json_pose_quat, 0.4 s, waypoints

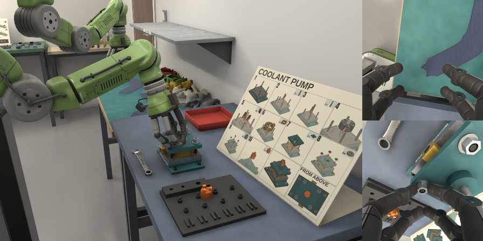R 463 -109 92, 30 -22 -93, 60 80 0, 11, tips 18 -13 147, 18 14 147, -18 8 147, -18 -6 147. L 296 561 172, 0 0 -100, 92 39 0, 55, tips 19 35 146, 18 -36 146, -18 -35 147, -18 35 146. Base. Camera 369 -899 481, 13 92 -38, 99 -14 -1
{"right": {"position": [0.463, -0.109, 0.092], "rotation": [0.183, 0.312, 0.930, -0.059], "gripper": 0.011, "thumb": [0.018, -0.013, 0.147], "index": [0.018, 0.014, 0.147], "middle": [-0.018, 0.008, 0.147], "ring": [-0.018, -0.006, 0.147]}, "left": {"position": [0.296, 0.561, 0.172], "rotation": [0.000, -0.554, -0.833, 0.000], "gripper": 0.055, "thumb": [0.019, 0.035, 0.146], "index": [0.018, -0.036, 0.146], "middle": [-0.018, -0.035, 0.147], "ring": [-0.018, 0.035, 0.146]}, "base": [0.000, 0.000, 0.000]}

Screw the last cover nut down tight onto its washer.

{"right": {"position": [0.461, -0.111, 0.092], "rotation": [0.176, 0.409, 0.892, -0.079], "gripper": 0.000, "thumb": [0.018, 0.018, 0.128], "index": [0.018, -0.029, 0.118], "middle": [-0.018, -0.032, 0.116], "ring": [-0.018, 0.034, 0.115]}, "left": {"position": [0.296, 0.560, 0.172]}, "base": [0.000, 0.000, -0.001]}
